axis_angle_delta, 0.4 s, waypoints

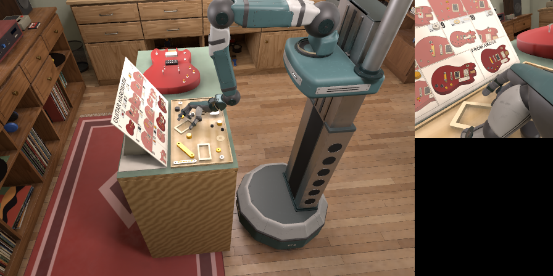R 559 -11 890, 64 49 -60, 61 -79 0, 44, tips 15 7 124, 15 87 126, 6 44 75. Base. Camera 518 905 1728, -4 -69 -72, -100 8 -2

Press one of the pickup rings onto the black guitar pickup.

position: 0.0 0.0 -1.4; rotation: -0.60 0.75 0.27 2.7; gripper: 4.4; thumb: 0.0 0.0 0.0; index: 0.0 0.0 0.0; middle: 0.0 0.0 0.0
base: 0.0 0.0 0.0
